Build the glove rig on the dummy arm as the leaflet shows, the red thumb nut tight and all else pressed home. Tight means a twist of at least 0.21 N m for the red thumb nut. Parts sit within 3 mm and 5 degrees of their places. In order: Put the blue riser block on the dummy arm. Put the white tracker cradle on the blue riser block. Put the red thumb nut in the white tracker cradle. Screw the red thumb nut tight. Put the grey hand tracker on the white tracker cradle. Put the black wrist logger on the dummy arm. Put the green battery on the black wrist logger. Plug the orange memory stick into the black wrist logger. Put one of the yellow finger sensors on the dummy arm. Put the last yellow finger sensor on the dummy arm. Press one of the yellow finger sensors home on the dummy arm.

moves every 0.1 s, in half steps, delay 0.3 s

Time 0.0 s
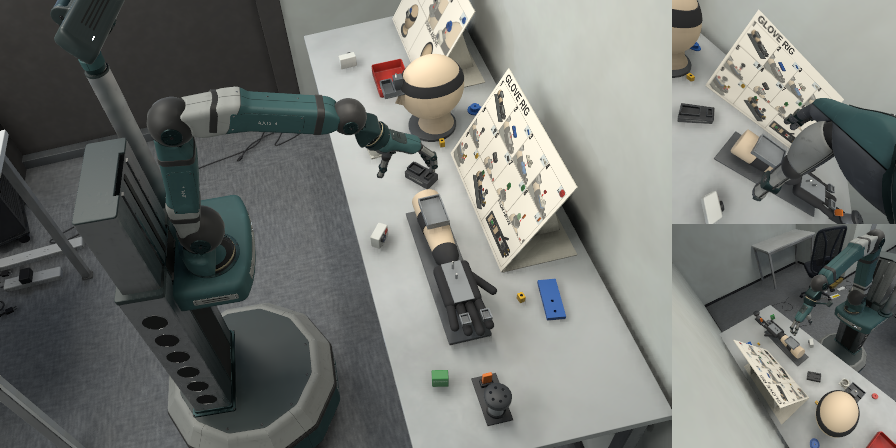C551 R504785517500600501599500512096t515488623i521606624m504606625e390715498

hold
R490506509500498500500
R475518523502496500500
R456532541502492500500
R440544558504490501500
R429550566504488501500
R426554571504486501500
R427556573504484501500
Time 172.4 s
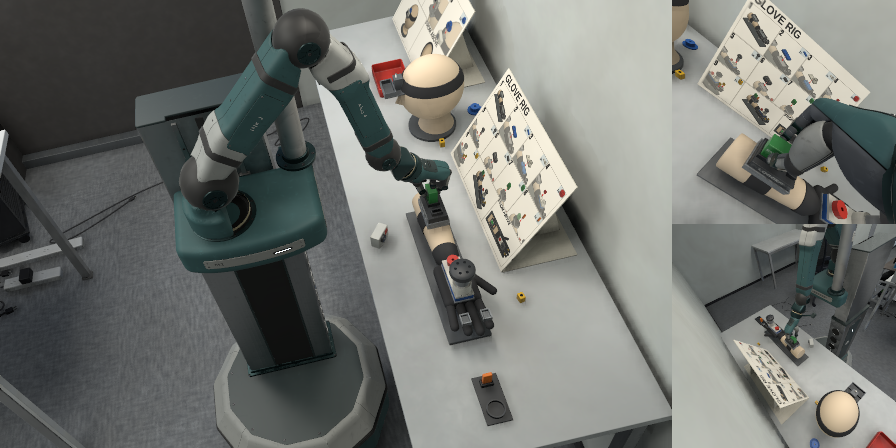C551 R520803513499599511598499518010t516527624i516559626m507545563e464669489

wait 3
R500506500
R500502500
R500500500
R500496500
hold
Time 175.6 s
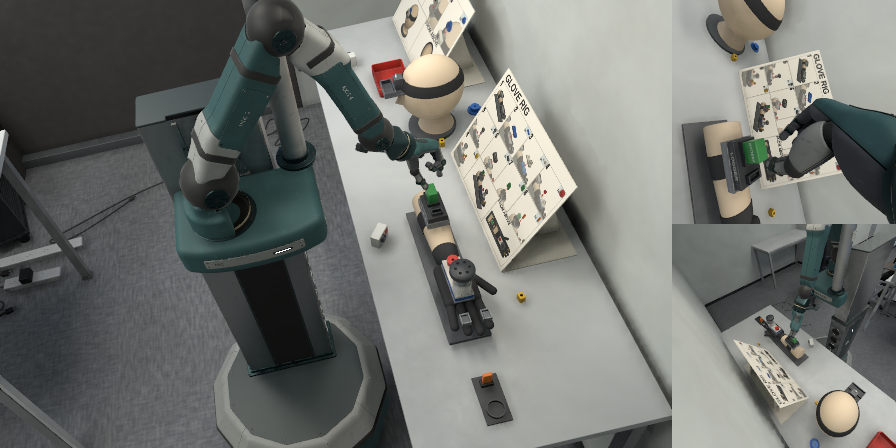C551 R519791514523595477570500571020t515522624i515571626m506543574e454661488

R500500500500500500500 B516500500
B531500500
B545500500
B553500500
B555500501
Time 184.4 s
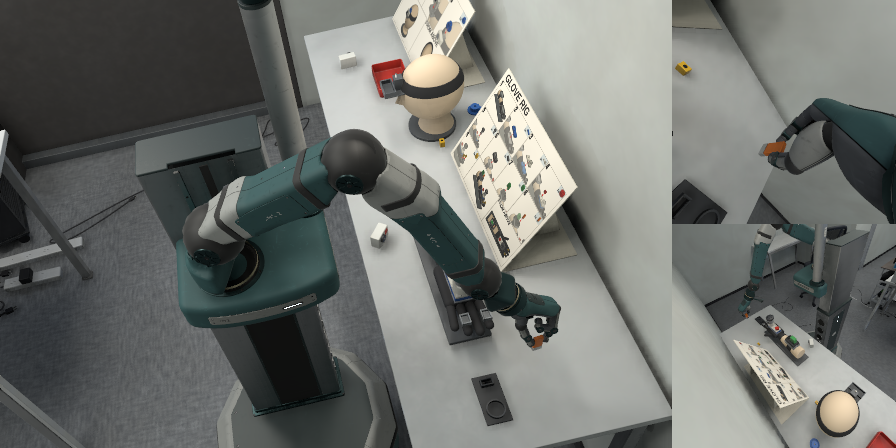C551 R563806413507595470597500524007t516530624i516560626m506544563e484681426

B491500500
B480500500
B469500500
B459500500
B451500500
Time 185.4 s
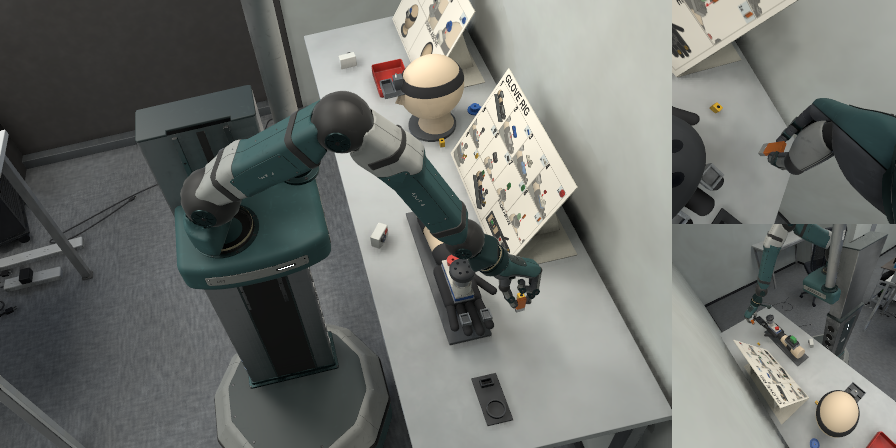C551 R558806439507595470597500524007t516530624i516560626m506545562e479681449

B431500500
B433500500
B438500500
B444500500
B452500500
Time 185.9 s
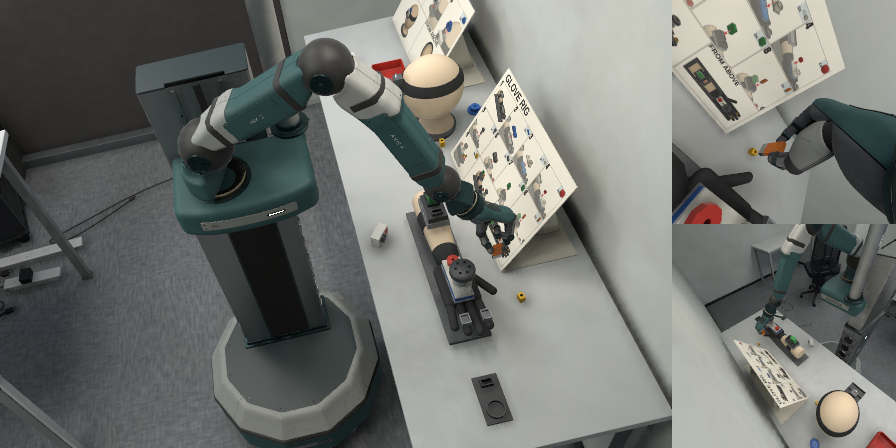C551 R550806478507595470597500524007t516530624i516560626m506545562e471681491

B459500500
B470500500
B481500500
B491500500
hold
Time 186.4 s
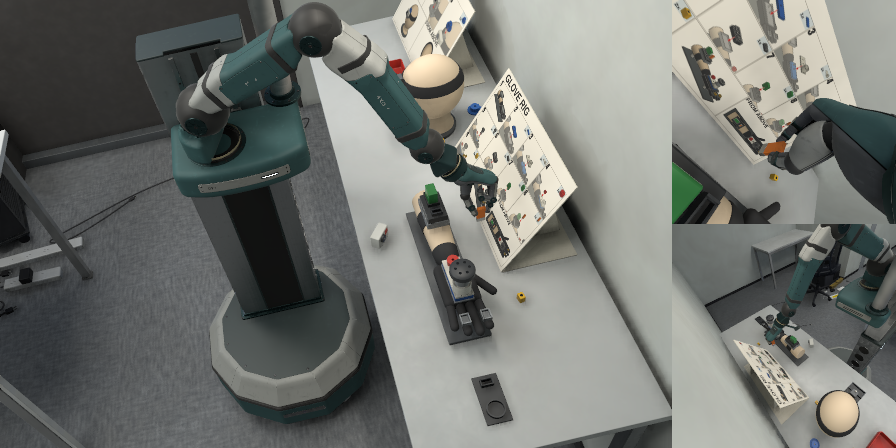C551 R546806501507595470597500524007t516530624i516560626m506545562e467681512

hold
hold
R484490500
R463480499500502500500
R439470496500504500500
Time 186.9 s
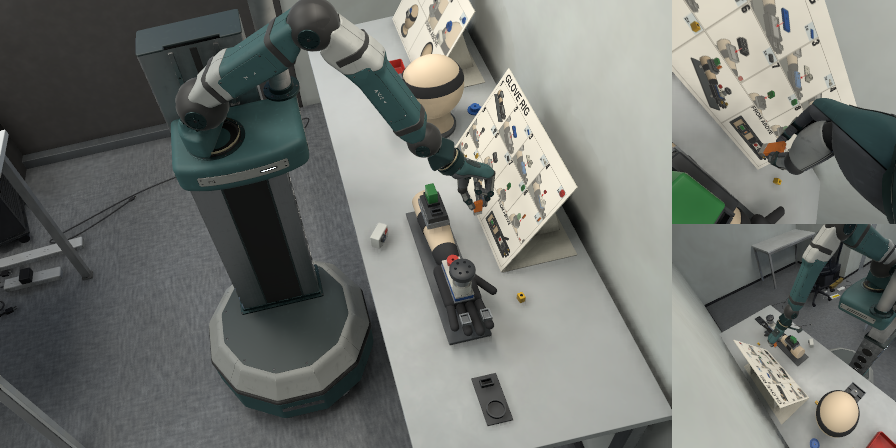C551 R546806504507595470597500524007t516530624i516560626m506545562e466681517

R426462493500504500500
R419458495500504502500
R421462494500506502500
R439482496t503513497
R462506497502504501500
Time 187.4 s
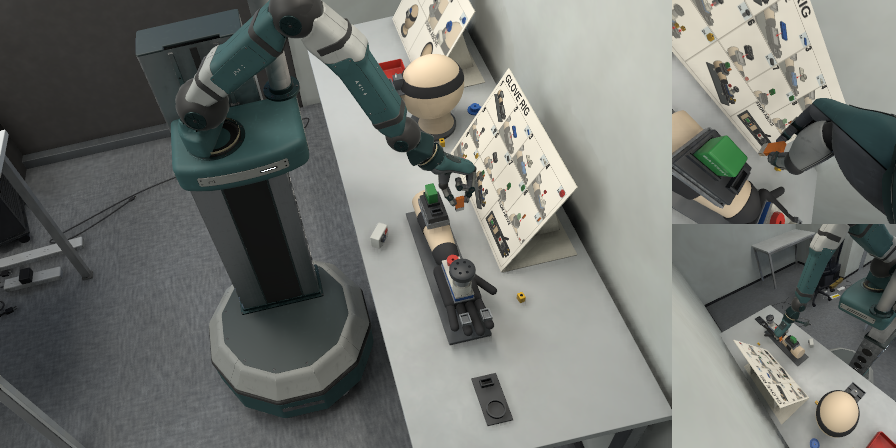C551 R533799503507595470598500522007t516530624i516560626m506545562e459673517

R483512498
R495506497
hold
hold
hold
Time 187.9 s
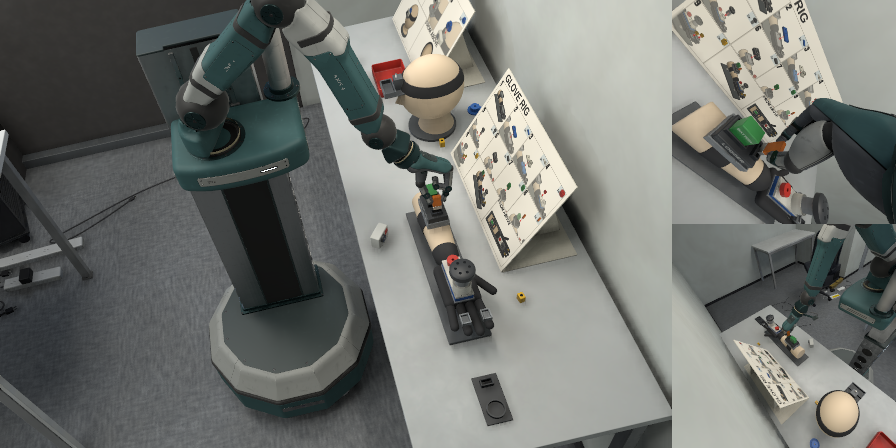C551 R521797503505595471598500518007t518530624i516560626m506545562e452666517

R500502498499498502500t500513496
R498504499499498504500
R498504499499498504500
hold
hold
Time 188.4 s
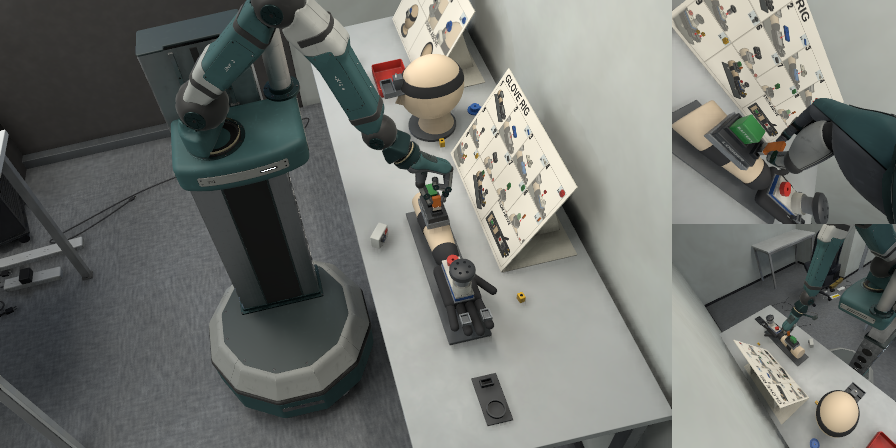C551 R521797502504595470598502519007t518530624i516560626m506545562e453666517

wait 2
R500502500
R500502500498498500500
R500504500
R500506500
R500506500
R500506500
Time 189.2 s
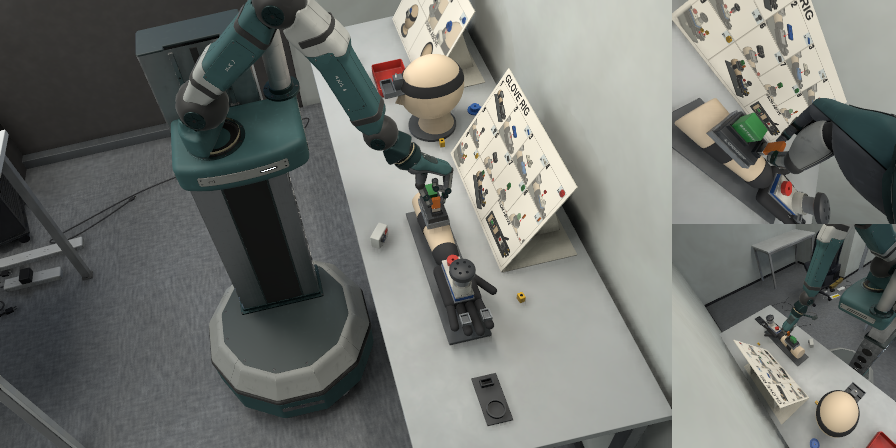C551 R521798502503595470598503520007t517530624i516560626m506545562e453667516

R498508500
R498508500
hold
R498504500500500500500
hold
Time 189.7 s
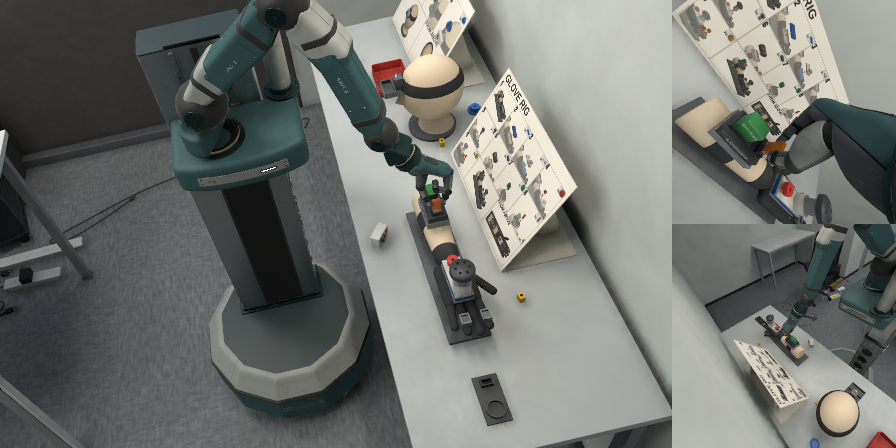C551 R521799502503595469598503521007t517530624i516560626m506545562e454668516

hold
Rt500512496
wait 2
R498506499
R498508499500500500500
R498510500
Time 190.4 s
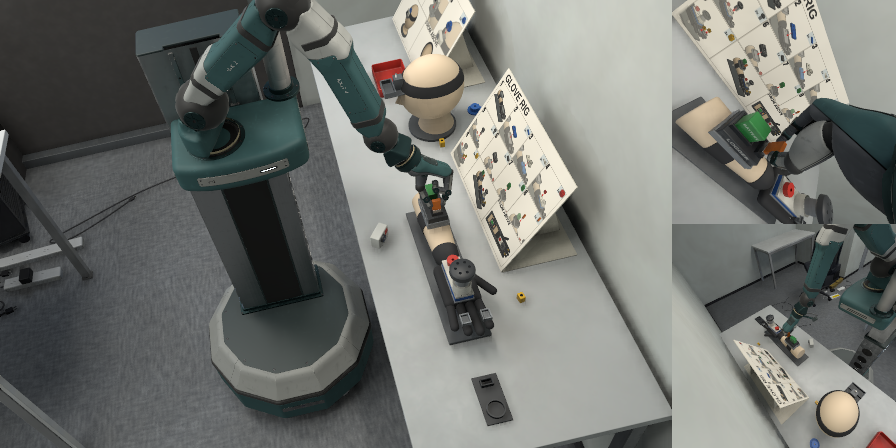C551 R521799502504595469598503521007t517530624i516560626m506545562e454668516

R498510500
R498512500
R498514499
R498514499
R496512499
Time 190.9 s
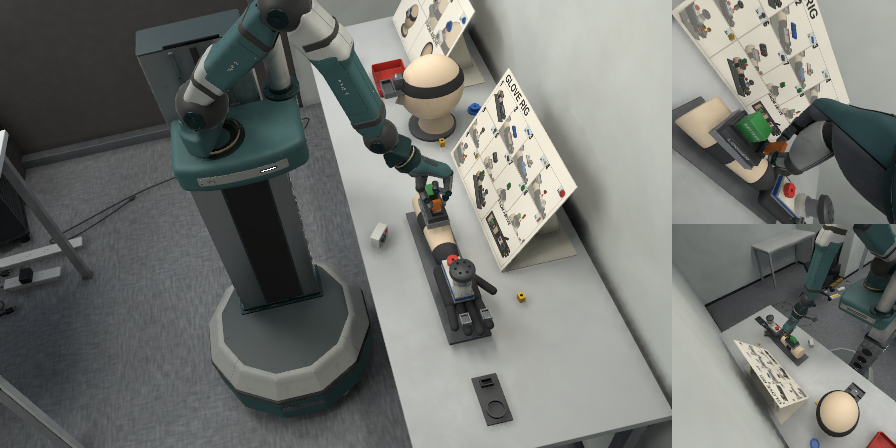C551 R521800502504595469598503521007t516530624i516560626m506545562e455669516

hold
hold
hold
hold
hold
R498506499
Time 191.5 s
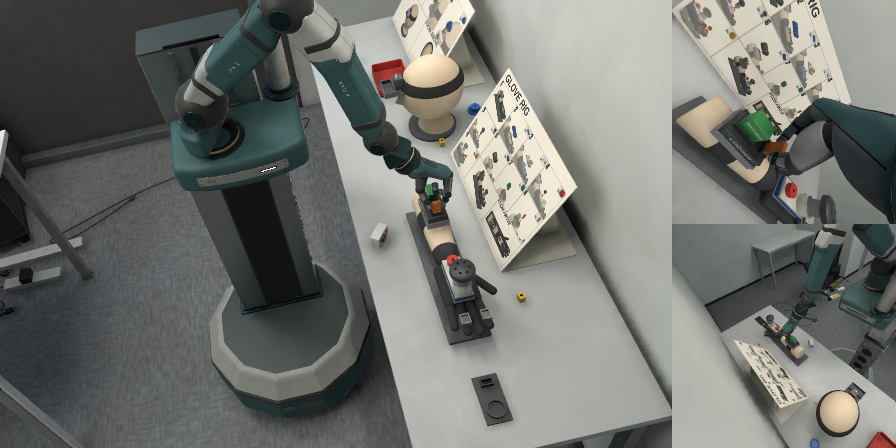C551 R521801502504595469598502521007t516531624i516560626m506545562e456669516

R498502499
R498498499
R498498499
R498498499
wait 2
Rt500509498i501489497
Rt500503499i500496499
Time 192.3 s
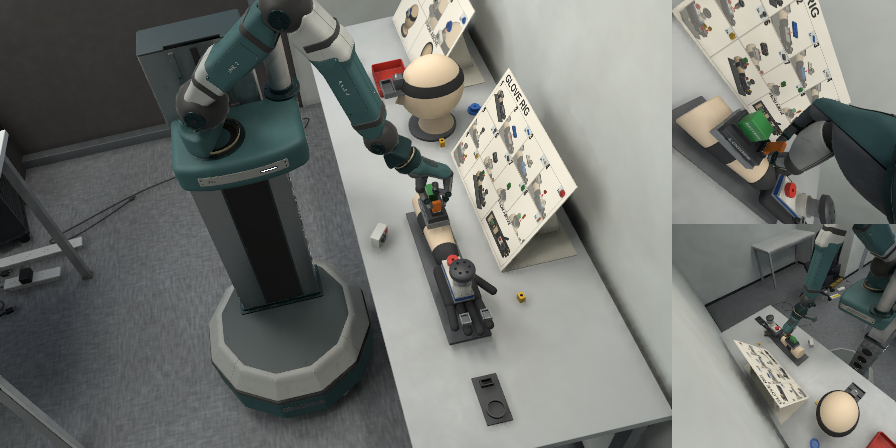C551 R521801502504595469598503521007t517530624i516560626m506545562e455669516

Rt500499500i500501500
Rt500497500i500503500
Rt500495500i500505500
Rt500492500i500510499m500499505
R500500500t499496500i499508499m500499504
Ri499504499m500499509
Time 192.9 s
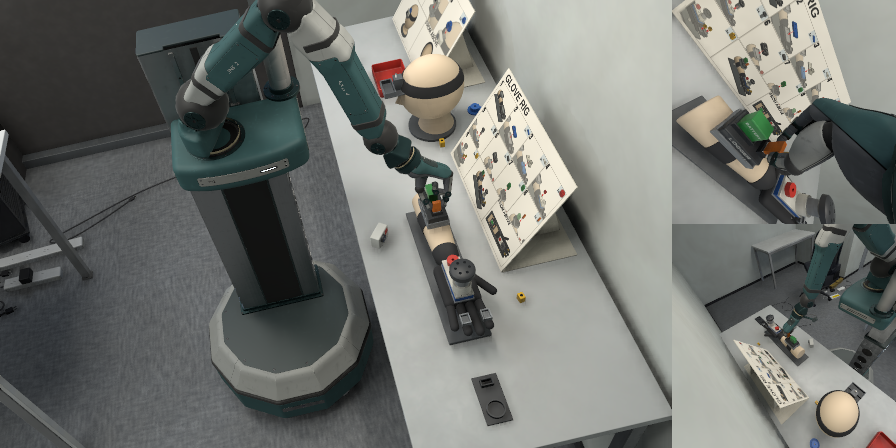C551 R521801502504595469598503521010t516529624i516562626m506545562e455669516

Rm500499507
R500494500507510494500i500499500m500500506
R500486500514520489500
R498476499522532480500m500501502
R499470496529540475500
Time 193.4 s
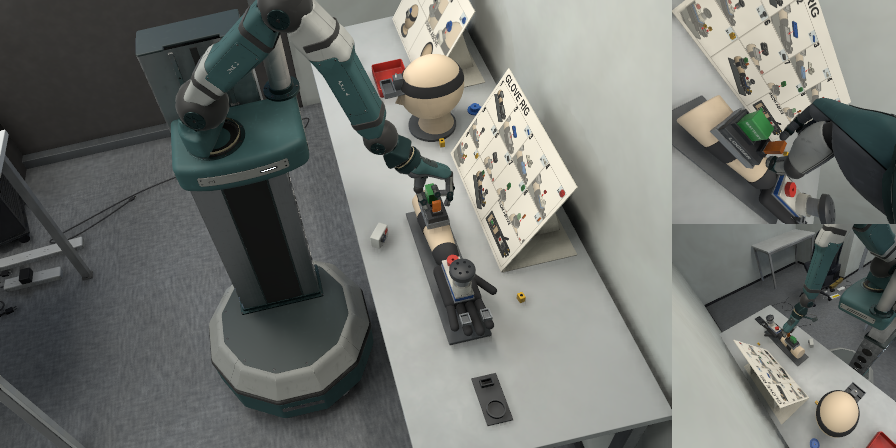C551 R521801502504595469598503521019t516523624i515571625m506543571e455669516

R512460491534544471500
R527452485538544470500
R542446480538542470500
R552442477537538473500
R547452481529530477500
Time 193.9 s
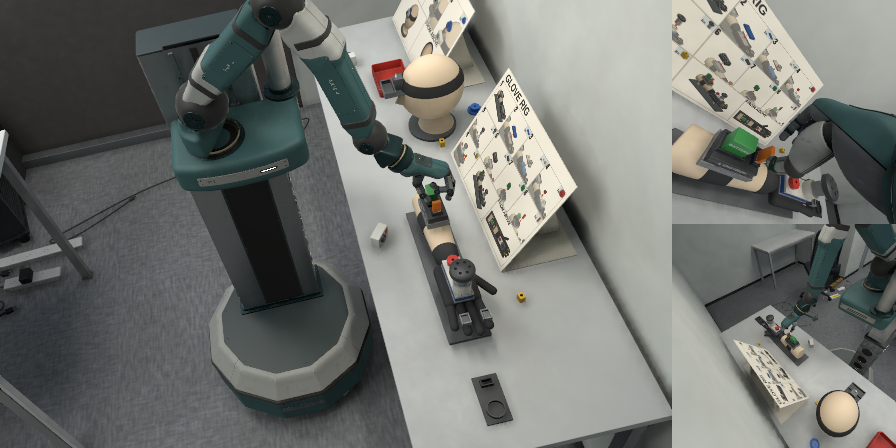C551 R522794502515598488598484490019t516523624i515570625m507544574e452666515

R534468486521520483500
R519484491510510491500
hold
hold
R498500500
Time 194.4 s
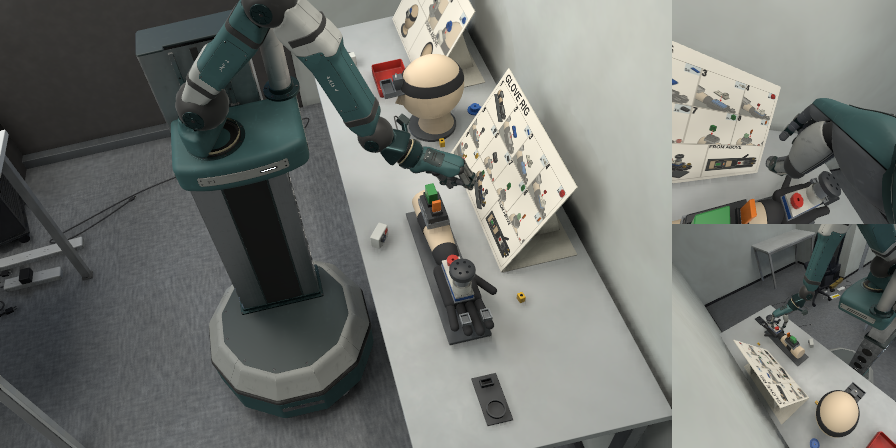C551 R535781498536593509584471454019t516523624i515570625m507544574e449664514

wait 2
B504500500
B516500500
B531500500
B539500500
B535500500
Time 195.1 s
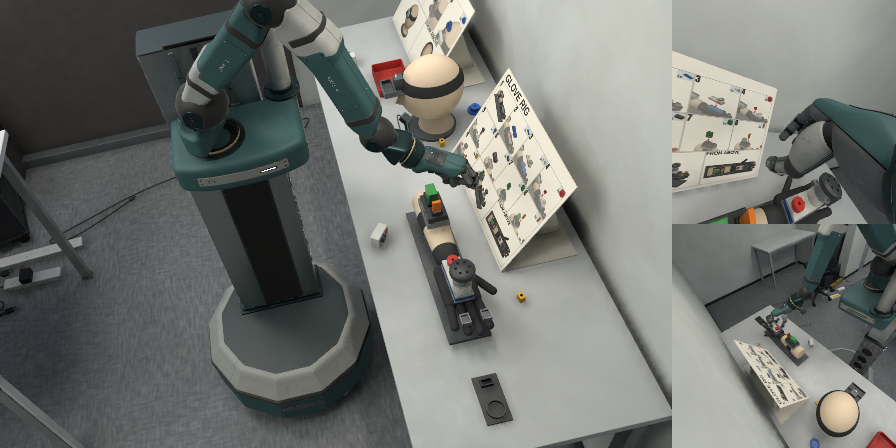C551 R535781497537593509584471454019t516523624i515570625m507544574e450664512

B521500500
B507500504
B500500513
B499500525
B500500538
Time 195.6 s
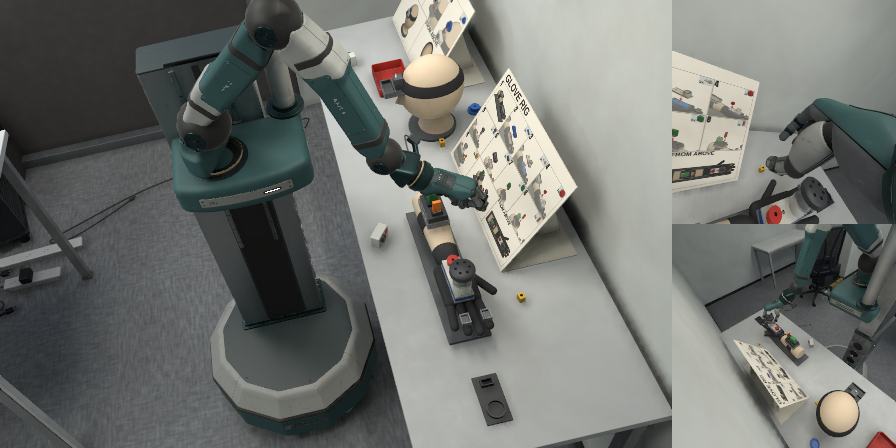C551 R538781482537593509584471454019t515523624i515570625m507544574e452664498

R500500500 B500500549
B500500559
B500500567
R500500502 B500500574
B500500578
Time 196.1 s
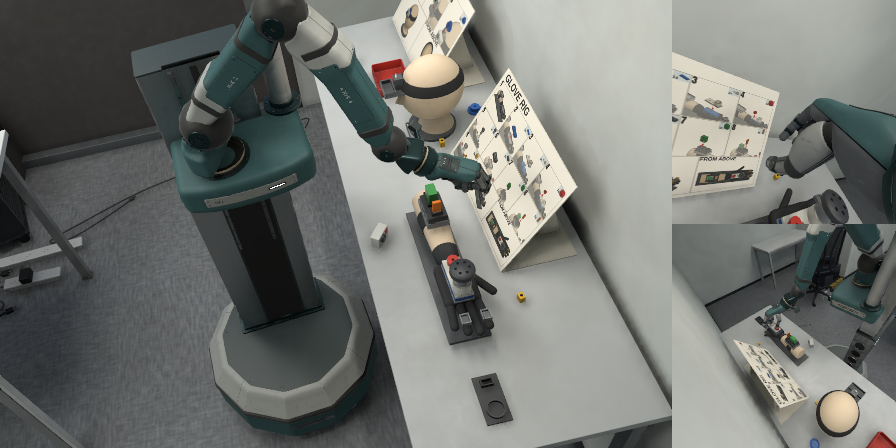C551 R542781497536593513588471463019t515523624i515570625m507544574e455664504

B500500580
B500500580
B500500578
B500500574
B500500566
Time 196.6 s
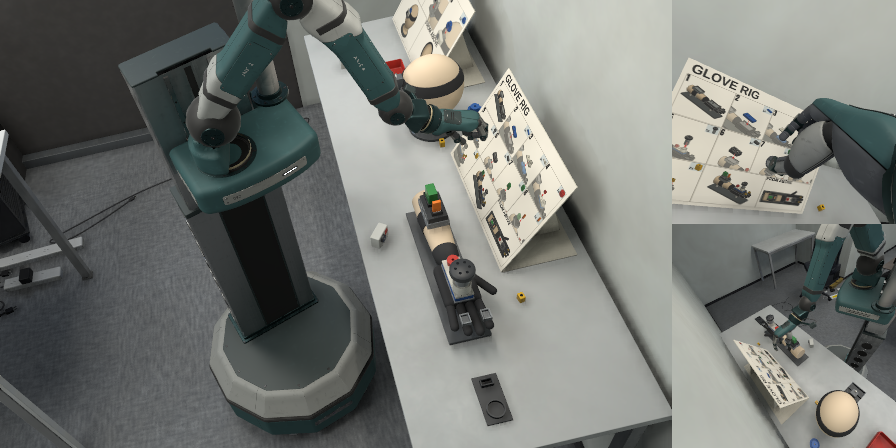C551 R544781537531593522595471488019t516523624i515570625m507544574e459664520

B500500558
B500500548
R500498498 B500500537
B500500524
R500500498 B500500512
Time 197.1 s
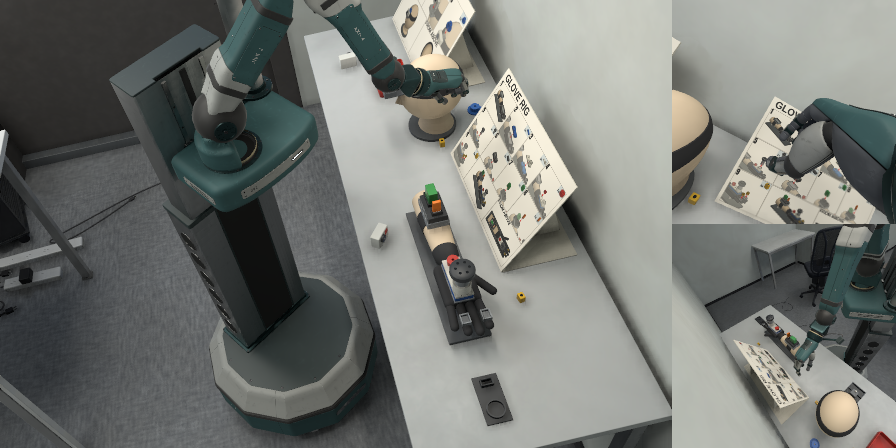C551 R537781573524593529595471512019t516523624i515570625m507544574e458664536

R501500498
hold
hold
hold
R501520494500502500500
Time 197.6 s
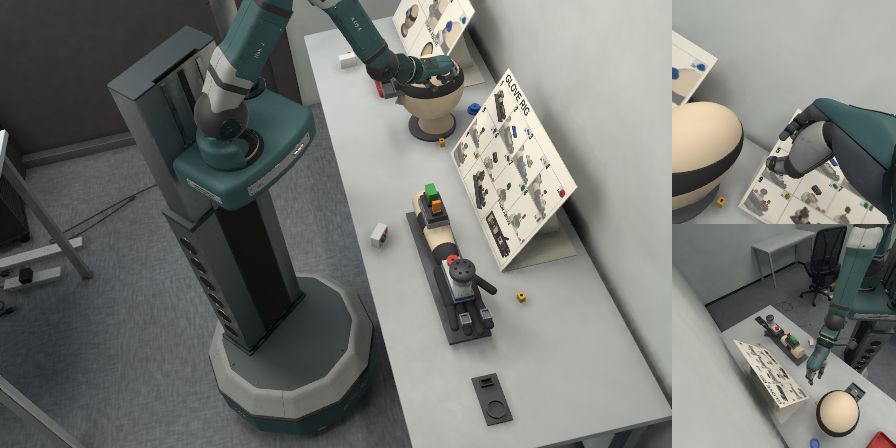C551 R533781584522593530594471519019t516523624i515570625m507544574e457664540

R502544489502502500500t500506499i501493499m500500499
R502564491t500503500i500497500m499500500
R501572498t500507499i501493499m500500499
R498576500t499500501i499501501m500500501
R497576505t500506499i500494499m500500499
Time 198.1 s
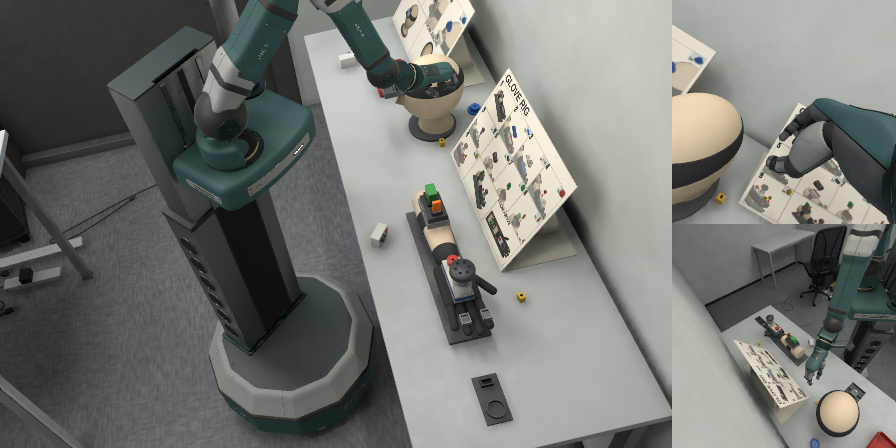C551 R533787582523592531594471518015t516526624i516567625m507544574e460666541

R497576513500498500500t500497501i500502501m500500501
R498576519500496500500i500502500
R497576523504498501500t500496501
R497574523509502504500
R497570523512506505500
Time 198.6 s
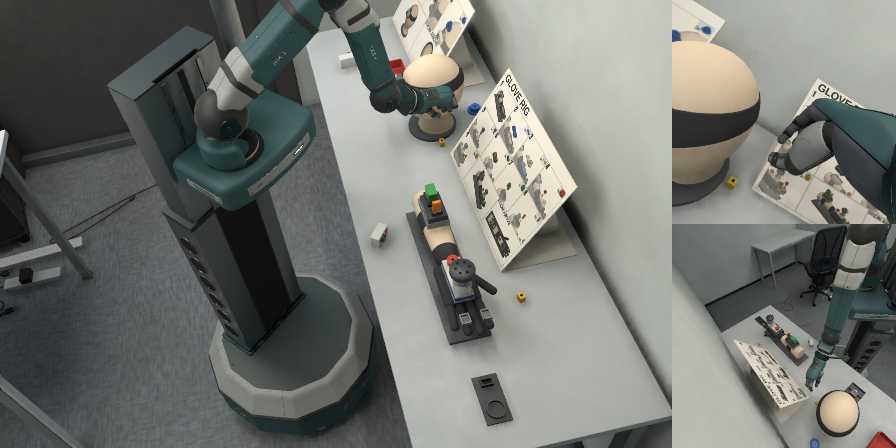C551 R533807584522592531594471519010t515529624i516564625m506544574e472681547

R497566521514508507500
R496558517516510508500
R497546513516510508500
R498524509
R499508502
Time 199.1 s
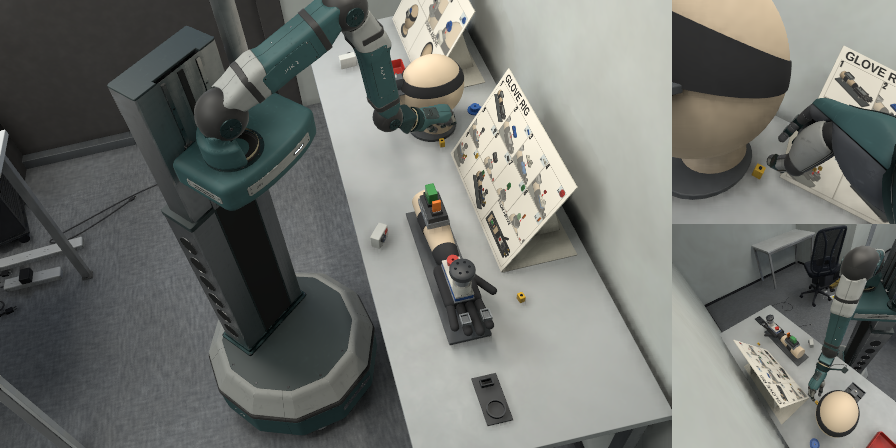C551 R532825591519590539596474513014t515526624i516567625m506544574e479699554

hold
hold
hold
R502516500
R502532500
R502538500
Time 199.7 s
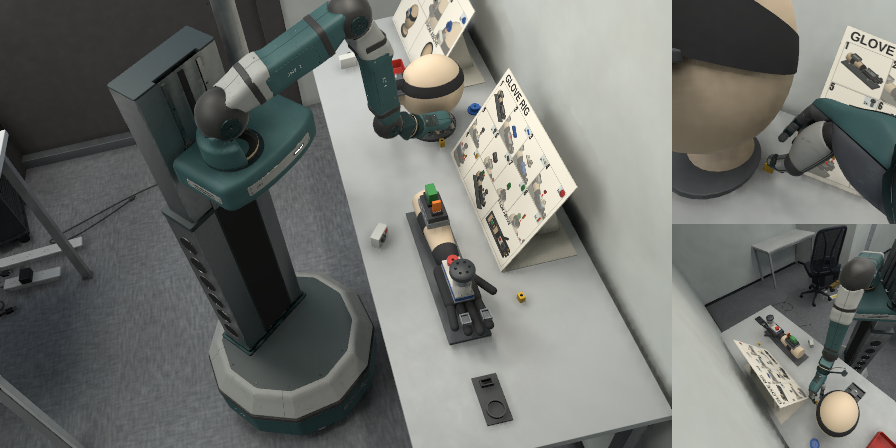C551 R532830592518588543597476508014t515526624i516567625m506544574e481705556

R502534500
R501530498
R502524500
R502514500
hold
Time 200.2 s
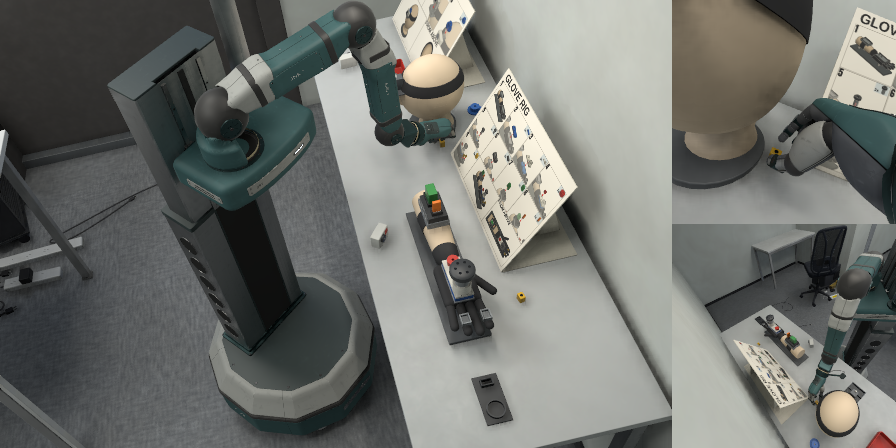C551 R532838592518588543597476508014t515526624i516567625m506544574e482712557

hold
hold
Rt500506500i500496500
hold
Ri500496500
Rt500505500i500496500
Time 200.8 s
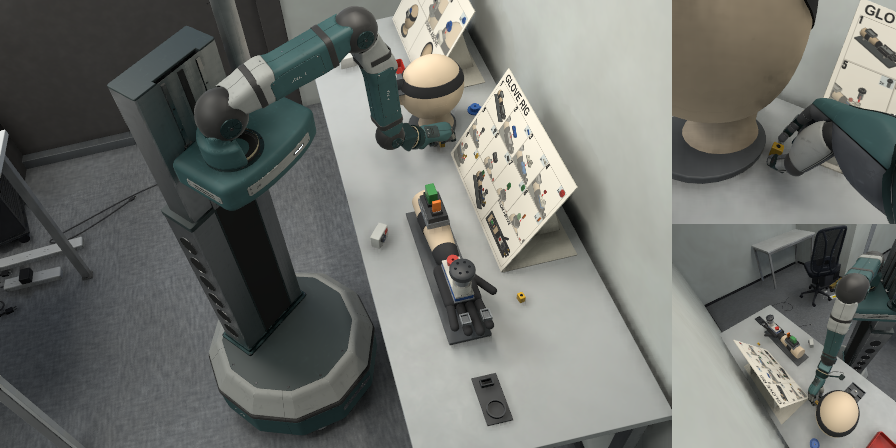C551 R533840592518588543597476508013t515527624i516566625m506544574e483715557

Rt500504500i500496500
Rt500504500i500496500
Rt500501500i500499500
Rt500505498i501495498m500500499
Rt501510496i502490496m500500497
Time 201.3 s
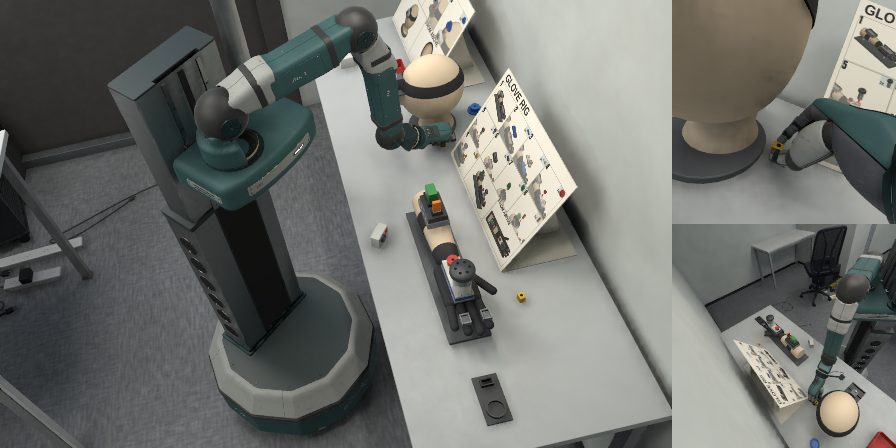C551 R533840592518588543597476508004t515534625i516561626m506544574e483715557

Rt501513496i502488496
Rm500500497
Rt501512496m500500497
Rm500500497
Rm500500497
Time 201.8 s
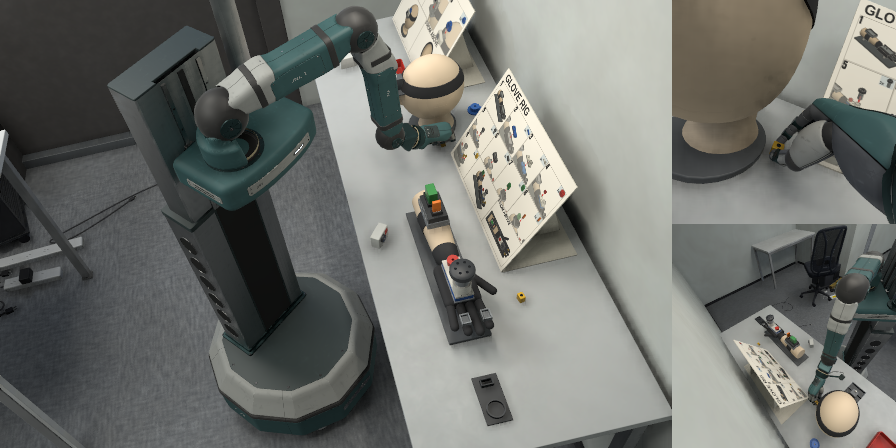C551 R533840592518588543597476508002t515535624i516559625m506544571e483715557

hold
R500484498m500500497
R501458496500502500500
R501434487
R501422479500504500500m500500497
R502418473500506500500
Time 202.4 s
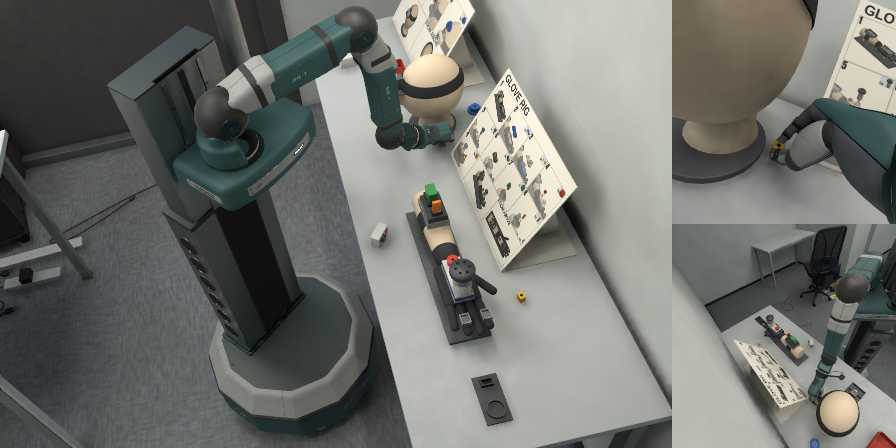C551 R533839592518588543597476508002t515535624i516559625m507544567e483714557

R503414470500506500500
R506412472500506500500
R505412476500506500500
R502412483
R500414490
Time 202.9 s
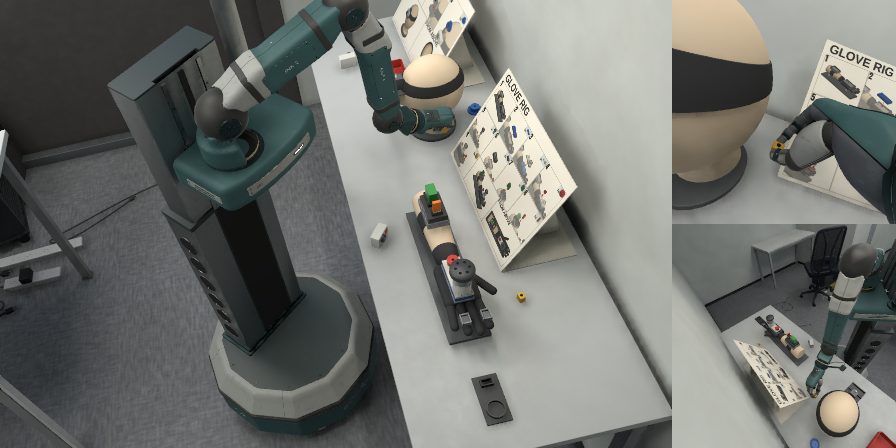C551 R533817586520588543597476504002t515535624i516559625m507544563e477691550

R501412494
R499410496
R500416498
R500428500
R500450502
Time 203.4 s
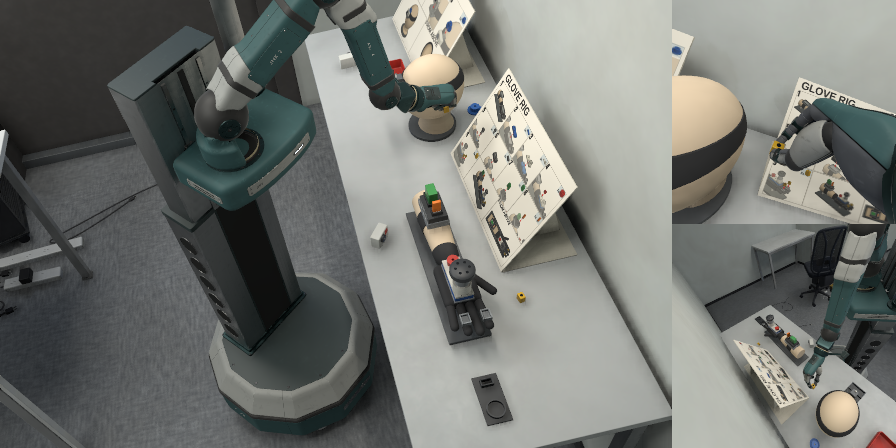C551 R534796582521588542597476502002t515536624i516559625m507544563e468675544

R500476502
hold
hold
hold
hold
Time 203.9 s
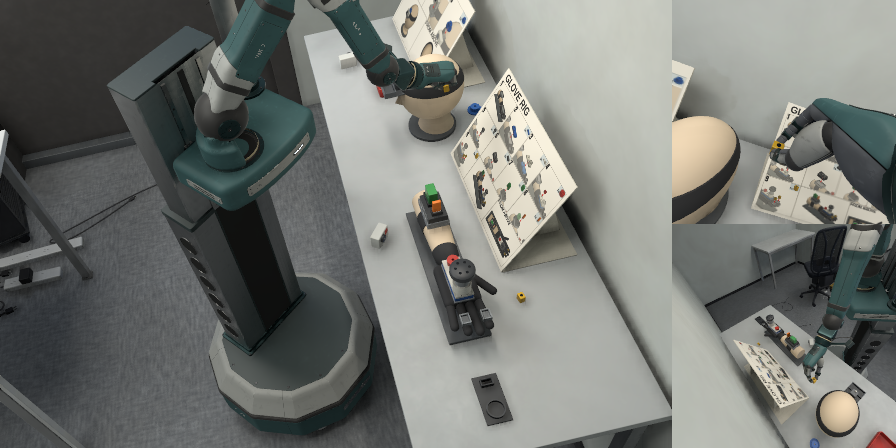C551 R534781582521588542597476502002t515536624i516559625m507544563e458664540

R492522492500502500500
R479548482
R469574473500502500500
R461592466500504500500
R456602461
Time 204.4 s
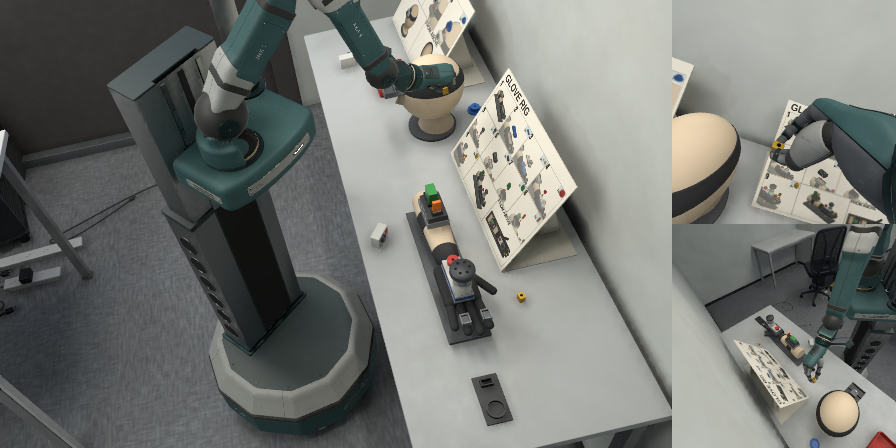C551 R533784581521588542597476501001t515536624i516559625m507544563e459665540

R454604462500504500500
R454604464500504500500
R454604464500504500500
R456600463500504500500
R459596467500504500500
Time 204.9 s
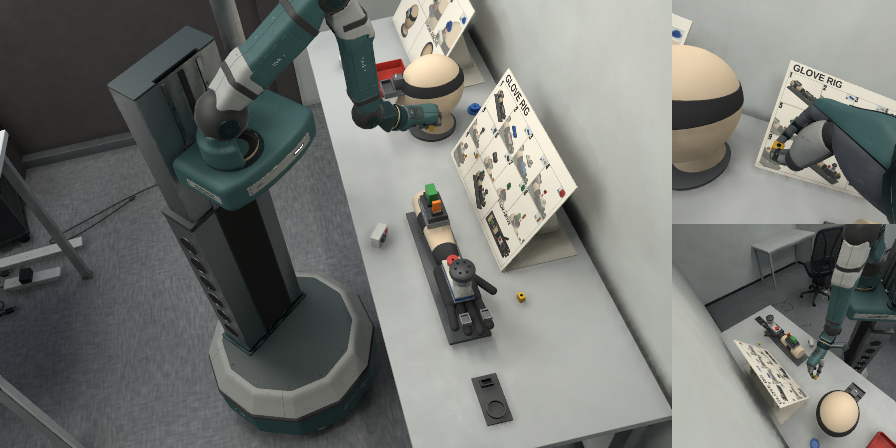C551 R521811572522588541597476498001t515536624i516559625m507544563e476685545

R469584474
R479568482500502500500
R491538490t502511496m500501499
R497512497
hold
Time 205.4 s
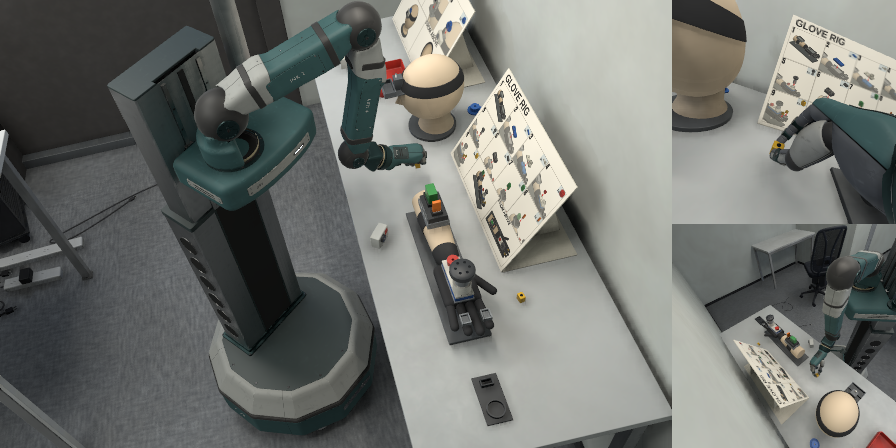C551 R512834564524588541597476495001t515536624i516559625m507544563e486709547

hold
hold
R500508500
R500514498
R500516500
R500516500
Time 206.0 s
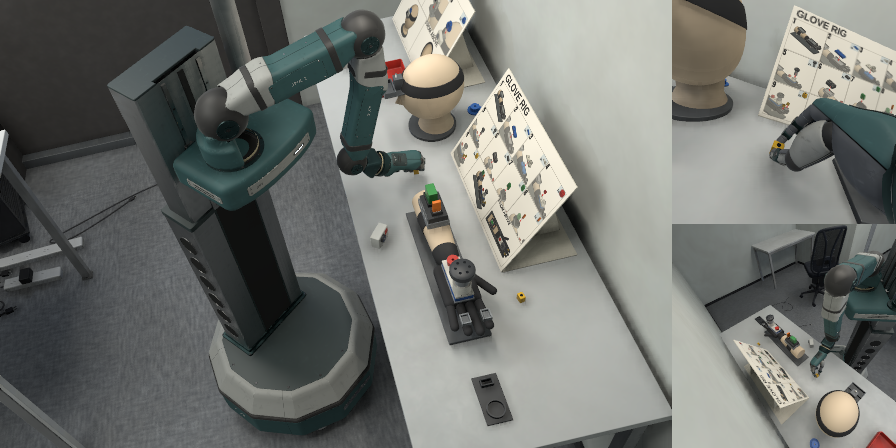C551 R511836564524588541597476495002t516536624i516559625m507545563e487711547

R500516500
R498516500
R500510500
hold
Rt501509498
